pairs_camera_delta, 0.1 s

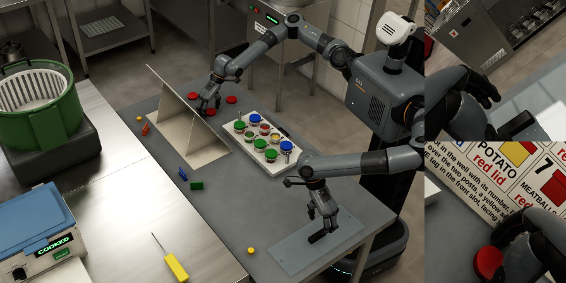R -9 -142 2094, 3 73 68, -76 46 -46, 66, tips 16 6 124, 27 88 125, 6 88 125, -13 40 67. L 357 272 1542, 2 73 68, -55 -56 62, 50, tips 16 -13 123, 27 -80 125, 6 -80 125, -13 -40 66. Base. Camera 1349, -3 -73 -68

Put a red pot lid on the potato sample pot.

R: position x=+1 y=+0 z=+1 grip=-4 thumb thumb_x=+0 thumb_y=+4 thumb_z=+0 index index_x=+0 index_y=-4 index_z=+0 middle middle_x=+0 middle_y=-4 middle_z=+0 ring ring_x=+0 ring_y=+0 ring_z=+0 | L: position x=+0 y=+0 z=+0 grip=+1 thumb thumb_x=+0 thumb_y=+0 thumb_z=+0 index index_x=+0 index_y=+0 index_z=+0 middle middle_x=+0 middle_y=+0 middle_z=+0 ring ring_x=+0 ring_y=+0 ring_z=-1 | base forward=+0 left=+0 turn_left=+0.0
